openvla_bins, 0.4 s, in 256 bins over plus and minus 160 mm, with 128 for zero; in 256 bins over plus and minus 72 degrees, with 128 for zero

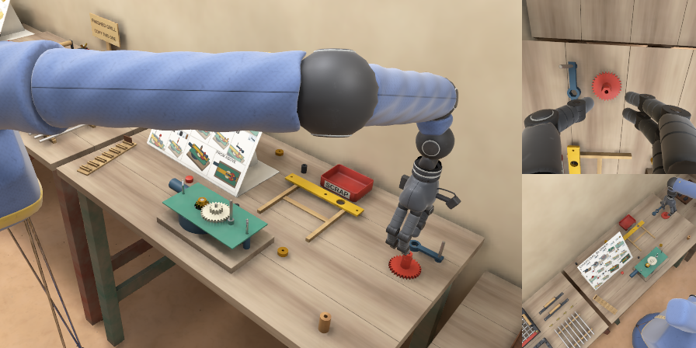R 348 149 1214, -5 83 56, -67 38 -63, 50, tips 0 -37 176, 15 36 178, -15 35 178. Base. Camera 889, 4 -83 -56

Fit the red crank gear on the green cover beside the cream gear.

133 135 131 128 128 128 84 128 128 128 128 128 128 128 128 128 128 128 128
